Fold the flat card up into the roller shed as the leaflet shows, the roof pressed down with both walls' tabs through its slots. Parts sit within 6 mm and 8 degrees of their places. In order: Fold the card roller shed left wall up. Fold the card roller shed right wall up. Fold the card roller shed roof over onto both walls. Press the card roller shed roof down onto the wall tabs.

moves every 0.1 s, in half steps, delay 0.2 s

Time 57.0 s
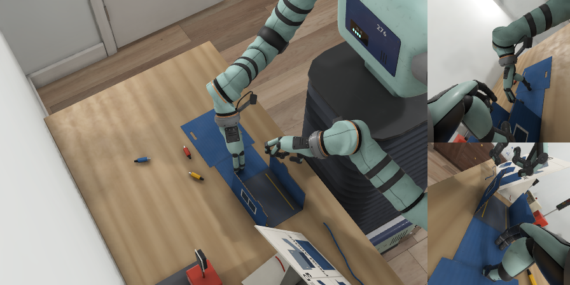C557 R495816443500600499515499401041t512513604i518567605m503565605e524791527 L522792429466594505593534487028t513489590i513433591m505463562e610777373

Rt500502500i500499500 L480482490
L474490488
L470496487
L470498485
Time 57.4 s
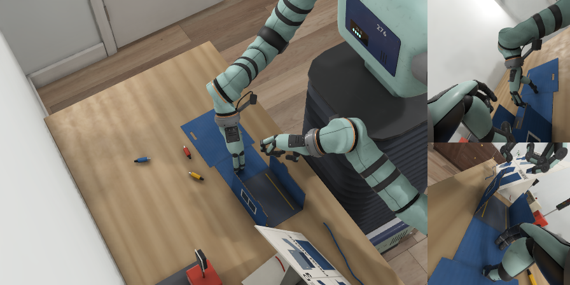C557 R495816443500600499515499401041t513513604i518567605m503565605e524791527 L519788427466594505593534487028t513489590i513433591m505463562e606776371

L468498483
Ri500498500m500501500 L468498483
Ri500498501 L470502483
Rm500501501 L470504485
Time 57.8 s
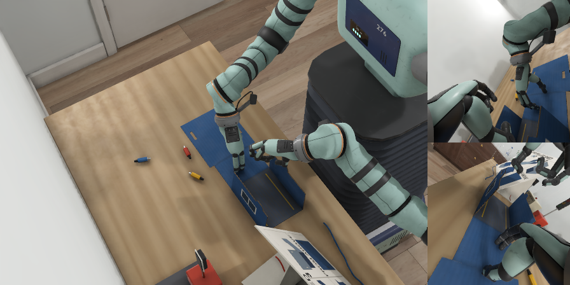C557 R495816443500600499515499401041t513512604i518567605m503565605e524791527 L512788423466594505593534487028t513489590i513433591m505463562e601774370

Ri499497501 L472510488e486490494
Ri499497500 L474516488
Rt500502501 L474518488
L476520488
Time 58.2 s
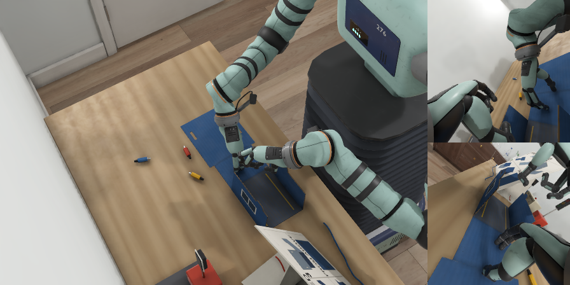C557 R495816443500600498515498401041t512513604i518567606m503566605e524791527 L505790420466594505593534487028t513489590i513433591m505463562e598772369

L476520488
Ri500497500 L476518490
Rt501502500 L478516490
Rm500501500 L480514490
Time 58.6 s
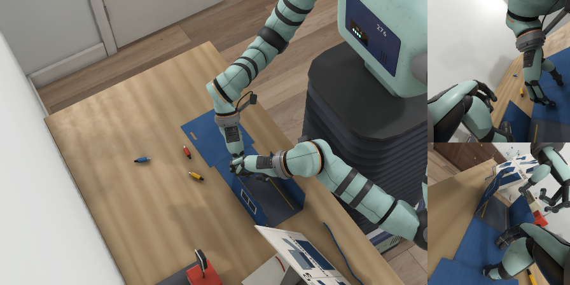C557 R495816443500600499515499401040t512513605i518566606m503566605e524791527 L500795417466594505593534487028t513489590i513433591m505463562e596771369

L482508490
Ri500496499 L482504490
L482500490
L484498490
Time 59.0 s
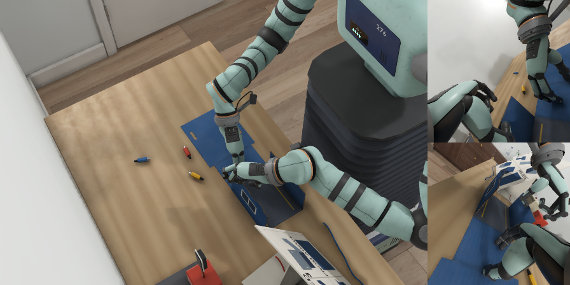C557 R495816443500600499515499401040t513513605i518566606m503566605e524791527 L496798415466594505593534486028t513489590i513433591m505463562e594771369

Rt501502500
Ri500501500
Ri500502501
Ri500503501
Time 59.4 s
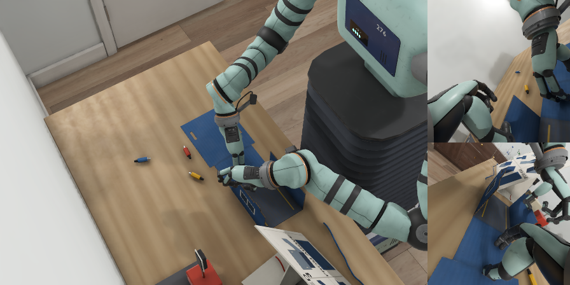C557 R495816443500600500515500401039t513513605i518563605m504566605e524791526 L493798413466594505593534487028t513489590i513433591m505463562e592770369

Rt501502500
Ri500504501
L500500502
Ri500505501m499499501
Ri500505500
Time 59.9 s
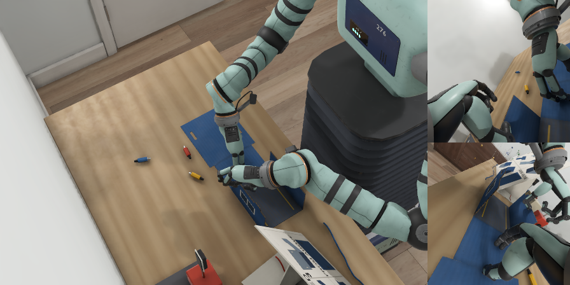C557 R495816443500600499515499401038t513514604i518563605m504567605e524791527 L493798413466594505593535487028t513489590i513433591m505463562e592770369

hold
Rt501501500i500506500
hold
L502498502
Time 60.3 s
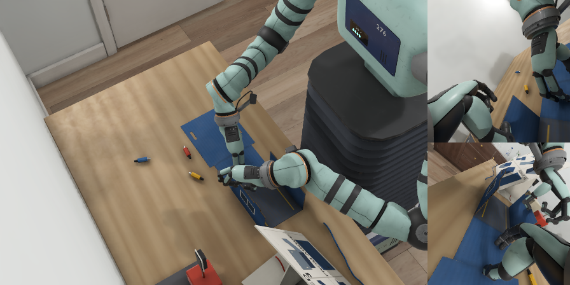C557 R495816443500600499515499401040t513513604i518566605m503566605e524791527 L493798413466594505593535487028t513489590i513433591m505463562e592770369

L506498504
Ri500502500 L508498506
L510498506
Rm500499501
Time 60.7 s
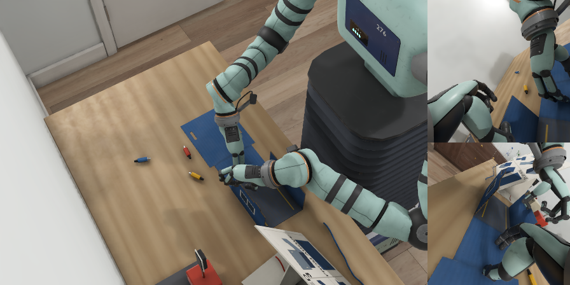C557 R495816443500600499515499401041t513513604i518567605m503566605e524791527 L494798414466594505593535487028t513489590i513433591m505463562e593770369

Ri500501500 L502500502
hold
Ri500500501 L500498502
hold
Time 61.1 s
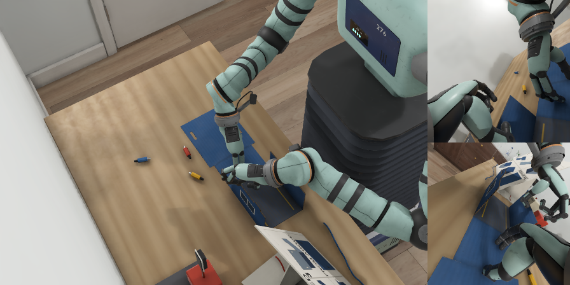C557 R495816443500600499515499401041t513513604i518567605m503566605e524791527 L495798414466594505593535487028t513489590i513433591m505463562e594771369

Ri500499500 L502494504
Rm500499500 L508488506
L512486506
Ri500499500 L512484506
L512484508
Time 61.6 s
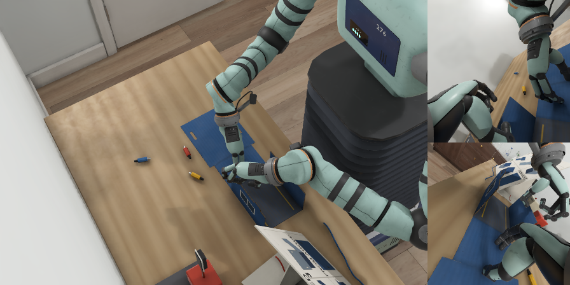C557 R495816443500600499515499401041t513513604i518567605m503566605e524791527 L496797415466594505593534487028t513489590i513433591m505463562e594771369

Ri500498500 L514484512
L516484512
L518484510
Ri500497500 L520484512
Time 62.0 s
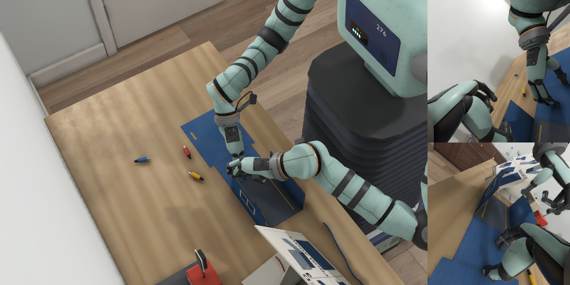C557 R495816443500600499515499401041t513513604i518567605m503566605e524791527 L499794416466594505593535487028t513489590i513433591m505463562e595771369

L520484512500500498500
Rm500500501 L520484512
L524484512
Ri500496500 L526486514
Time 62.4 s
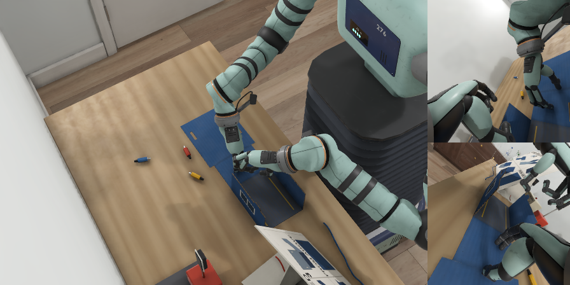C557 R495816443500600499515499401041t513513604i518567605m503565605e524791527 L503791419466594505593534487028t513489590i513433591m505463562e597771369

L526490514
L526494514
L528496516
Rt501503501i500496500 L528498520e514504502
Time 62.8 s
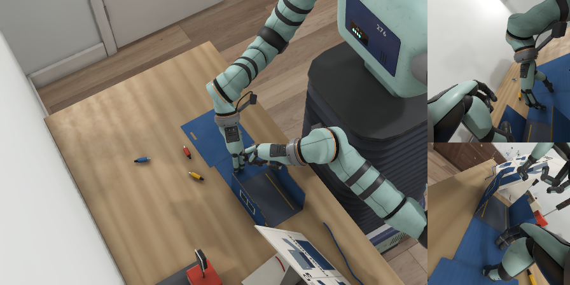C557 R495816443500600499515499401041t513512604i518567605m503565605e524791527 L509788422466594505593534487028t513489590i513433591m505463562e599772369

L528498520
Ri500496500 L528498518
L526500516
Rt501503500 L522508514
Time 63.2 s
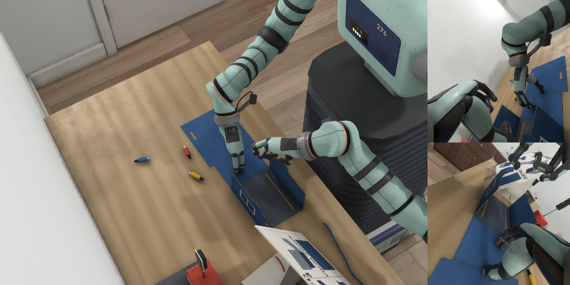C557 R495816443500600499515499401040t513513605i518565605m503565605e524791527 L516788425466594505593534487028t513489590i513433591m505463562e603773370

L520520514
L510526508
Rm500501500 L498530500
Rt501502499i500499499 L488522494
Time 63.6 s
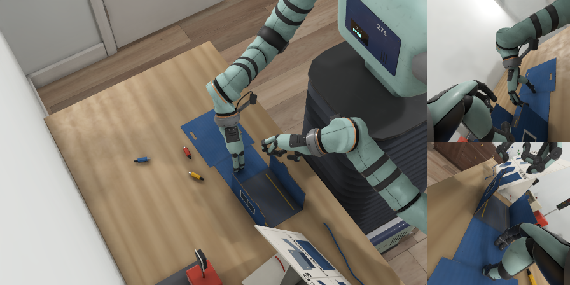C557 R495816443500600500515500401039t513513605i518564606m504565605e524791526 L521790428466594505593534487028t513489590i513433591m505463562e607776372

L480510490
L474502486
Ri500499500 L472500486
Rt500503500m500500501 L474500486
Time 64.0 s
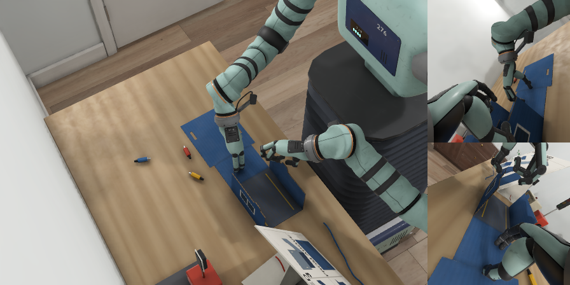C557 R495816443500600500515500401039t513513604i518565605m504566605e524791526 L519795427467594505593534487028t513489590i513433591m505463562e608777372

L476502486t500499500
Ri500500501 L476504488
L480506488
L482510488
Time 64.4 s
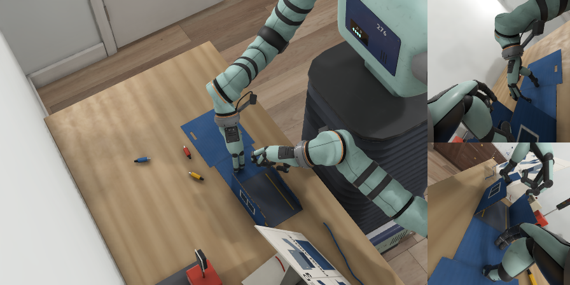C557 R495816443500600499515499401040t513513604i518565605m504566605e524791527 L513796424467594505593534487028t513489590i513433591m505463562e605775371

Rt500503501 L482510490
L482510490
L484510492t500501500
Rt500502500i499501500 L486510494
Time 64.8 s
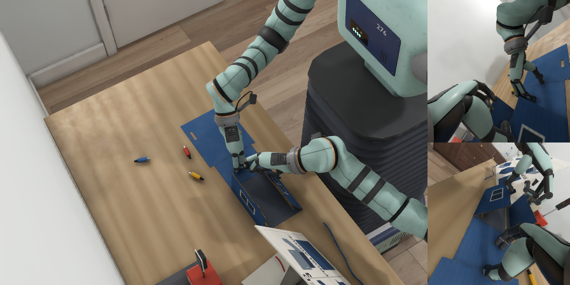C557 R495816443500600499515499401039t513513604i518565605m504566605e524791527 L509798421467594505593534487027t513488590i513433591m505463562e603774370

L486510494
L490504496
L496500498
hold
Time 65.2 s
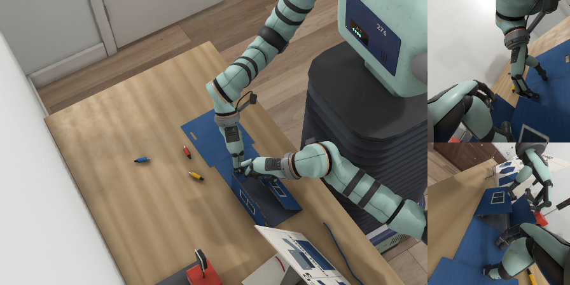C557 R495816443500600499515499401039t513513605i518565605m503566605e524791527 L505801419467594505593534487028t513489590i513433591m505463562e601774370

Lt500499500
Rm500499501
Ri500502500
Rt500501500
Lt499500500
hold
L504496502
L508492506
L512488508
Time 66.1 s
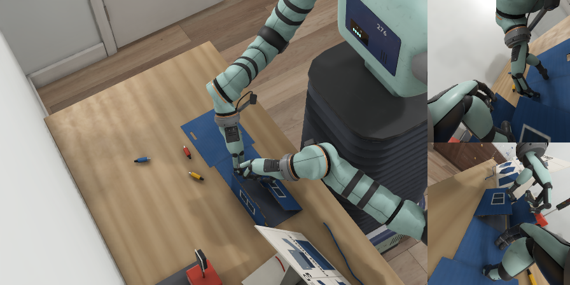C557 R495816443500600499515499401040t513513604i518565605m503566605e524791527 L505801419467594505593534487027t513488591i513433591m505463562e601774370

L514486508500502500500
L516488508e506496492
L518488510500500500500
L518488512
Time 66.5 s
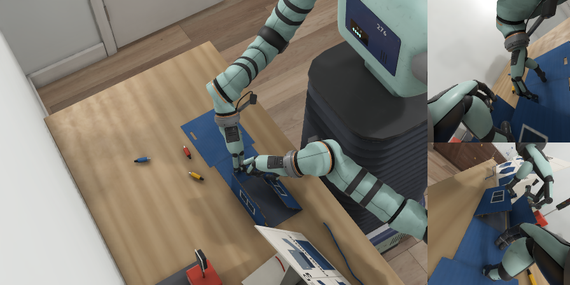C557 R495816443500600499515499401040t513513604i518565605m503566605e524791527 L508799420466594505593534486027t513488591i513433591m505463562e602774370

L520488514
Ri500502500 L522490514
L522492514
Ri500502501 L520494514
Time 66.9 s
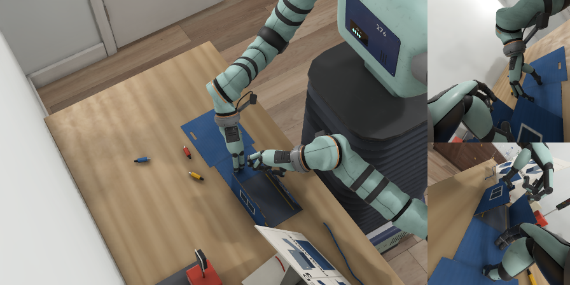C557 R495816443500600499515499401040t513513604i518565605m503566605e524791527 L512797423466594505593534486027t513488591i513433591m505463562e604774370

L520496514
L520498514
L518500512
Ri501501500 L516500510
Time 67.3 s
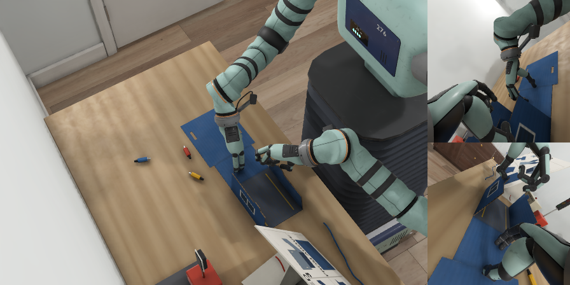C557 R495816443500600499515499401040t513513604i518566606m503565605e524791527 L517796426466594505593534486027t513488591i513433591m505463562e607776371

L514500508
L508498506
hold
Rm499500500
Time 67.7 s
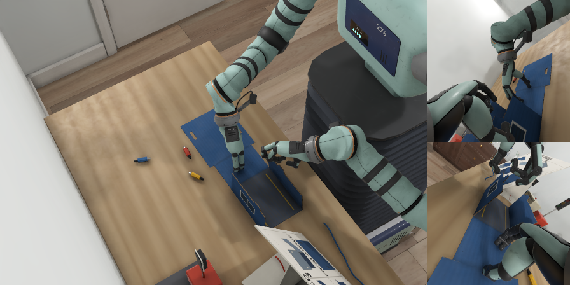C557 R495816443500600499515499401040t513513604i518566606m504566605e524791527 L520796428466594505593534486027t513488591i513433591m505463562e610777373

Rm499500500
Rm499500500
Rm501500500 L502496498500500498500
Ri501500500m501500500 L504494492498500494500
L504490488498500492500
L506488488498500492500
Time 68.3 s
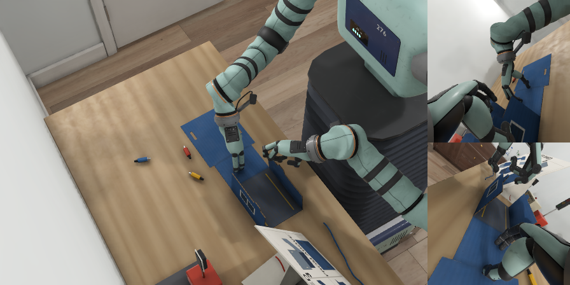C557 R495816443500600499515499401040t513513604i518566605m503566605e524791527 L521796428467594505593534486027t513488591i513433591m505463562e610777373

Ri500499500 L508490486498500490500
L508492484498498488500
L508494482498498486500e488476478
Rt499501501 L508496480498500484500
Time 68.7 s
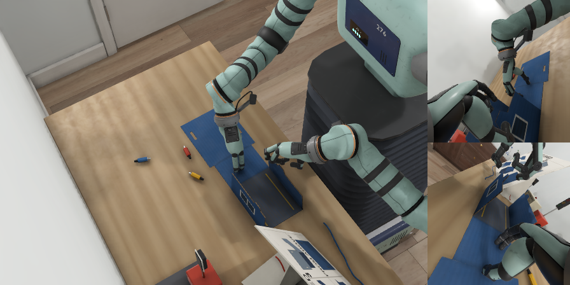C557 R495816443500600499514499401040t513513604i518567605m504566605e524791527 L523794425473596504595527486027t513488591i513433591m505463562e609774369

Rm499500501 L510496478498500484500
Ri499498500 L512496478496500482500
L512496480496500482500
Rm500501500 L510496480498500482500
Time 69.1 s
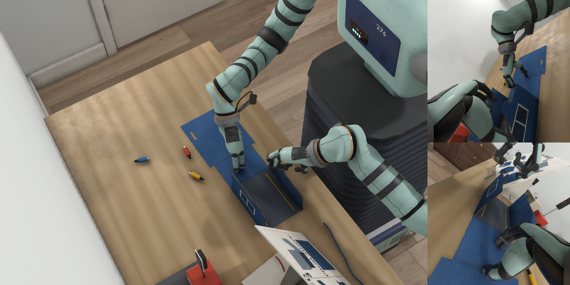C557 R495816443500600500514500401040t513513605i518566605m504565605e524791526 L525794420484599503598516486027t513488591i513433591m505463562e607769365

Rt500501500 L510496480498500480500
Ri500499500 L510496480496500480500
L510502482496500480500
Rm500502501 L510508482496500478500
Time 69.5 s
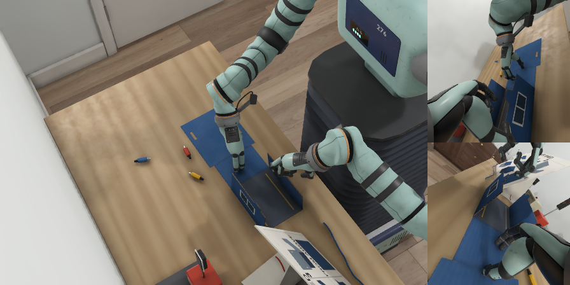C557 R495816443500600500515500401039t512513605i517566605m503565605e523791526 L528793415498600501599502486027t513488591i513433591m505463562e604763361

Rt500501500 L510512484496500480500
L508514490498500486500
L506518496498500492500
L506520500
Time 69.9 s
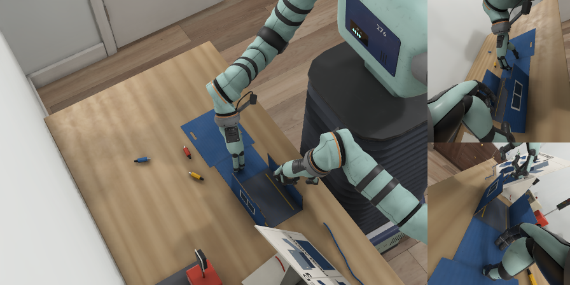C557 R495816443500600500515500401040t513513605i517566605m503565605e523791526 L531795411513599498598486486027t513488591i513433591m505463562e602758358

Rt500501500 L508516504
Rt500501499 L508508506
Ri501498500 L510502508
L514498510
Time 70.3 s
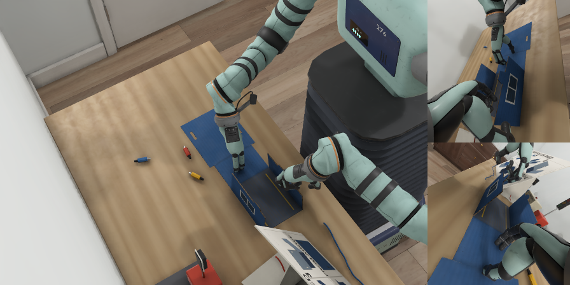C557 R495816443500600500515500401040t513513605i517566605m503565605e524791526 L533799410517599497598483486027t513488591i513433591m505463562e603759359

Rm500503501 L510498508
hold
hold
R500506504t500502501 L496490500502500498500
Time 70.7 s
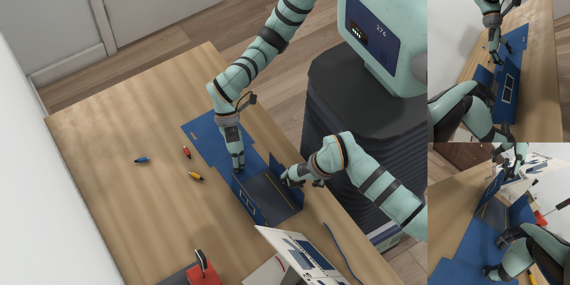C557 R495816443500600499515499401040t513513604i518566605m503565605e524791527 L536800412517599497598483486027t513488591i513433591m505463562e604760359

R500498506m500503501 L492484500
R498492506 L490484498
R498486508t500499500i500501500m500503500 L490484498500502500500t501499500
R498480510t500498500i499502500m500501500 L488486496500504502500t500496500i500504500m500500499
